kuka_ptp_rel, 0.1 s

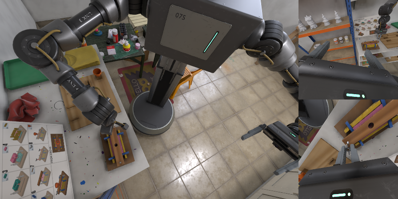R joints 85 28 -116 102 -63 -10 -120, 486 -215 129, 0 0 -100, 98 21 0, 15. L joints -8 65 29 134 -48 8 -122, 464 330 452, 65 -71 -28, -75 -53 -39, 110. Torso joints 903. Camera 625 -62 862, -45 -1 -89, -30 94 14

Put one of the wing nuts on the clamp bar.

R: PTP_REL {A1 -0.25, A2 -0.20, A3 -0.04, A4 -0.26, A5 0.10, A6 -0.13, A7 -0.05}
R: GRIP(6.4)
L: PTP_REL {A1 -0.08, A2 -0.05, A3 0.07, A4 -0.14, A5 -0.02, A6 0.12, A7 -0.12}
